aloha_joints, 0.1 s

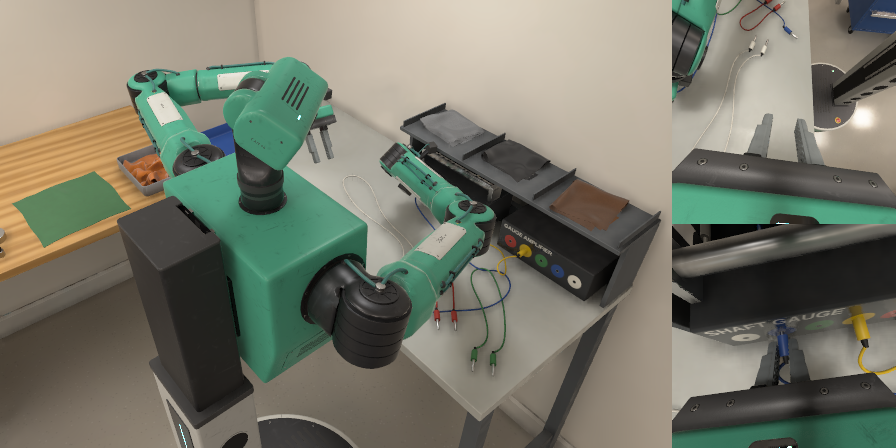R joints 77 -13 -96 57 43 -72 82, 714 196 891, 62 -2 -79, -2 -100 0, 13. L joints 100 82 -95 118 127 -78 -65, 435 318 1071, -11 -58 -81, -99 17 1, 29. Torso joints 642. Base. Camera -351 -667 1891, 49 59 -64, 76 -64 0
[1.745, 1.423, -1.653, 2.066, 2.208, -1.361, -1.137, 0.26, 1.352, -0.225, -1.669, 0.992, 0.747, -1.258, 1.425, 0.11, 0.642, 0.000, 0.000, 0.000]

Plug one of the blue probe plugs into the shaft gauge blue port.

[1.744, 1.421, -1.654, 2.063, 2.208, -1.362, -1.138, 0.26, 1.346, -0.244, -1.661, 0.951, 0.751, -1.264, 1.434, 0.00, 0.642, 0.000, 0.000, 0.000]
